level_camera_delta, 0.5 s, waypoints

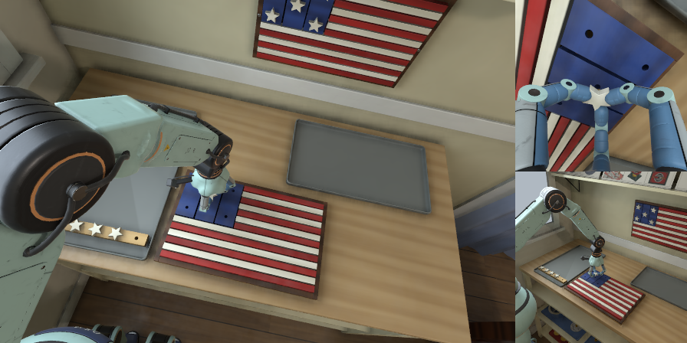R -49 760 321, -1 100 0, 23 1 97, 18, tips 0 -21 132, 11 8 132, -14 9 132. Base. Camera 1647, 9 88 46, 99 -10 0

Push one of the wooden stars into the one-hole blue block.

R500506500500500500485t500505498i499495498m500499500 B500500500
